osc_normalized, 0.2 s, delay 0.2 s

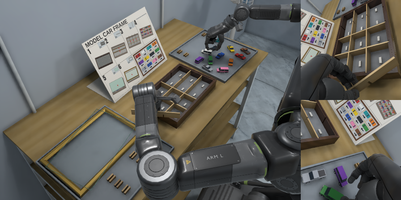R 461 -435 94, 0 0 -100, 90 43 0, 15, tips 15 25 124, 16 68 125, 6 44 74, -10 40 66, -22 39 59. L 492 91 87, -1 0 -100, -35 94 0, 1, tips 15 -39 125, 24 -55 125, 7 -55 126, -10 -41 62, -21 -40 56. Base. Camera 129 701 868, 38 -60 -71, -85 -52 -1

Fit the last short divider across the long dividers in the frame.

[0.000, 0.000, 0.000, 0.000, 0.000, 0.000, 0.68, 0.000, 0.000, 0.000, 0.000, 0.000, 0.000, 0.000, 0.000, 0.000, 0.000, 0.000, 0.000, 0.000, 0.000, 0.000, 0.015, -0.272, 0.000, 0.000, 0.001, -0.260, 1.00, 0.000, 0.000, 0.000, 0.000, 0.000, 0.000, 0.000, 0.000, 0.000, 0.000, 0.000, 0.000, 0.000, 0.000, 0.000, 0.000, 0.000, 0.000]
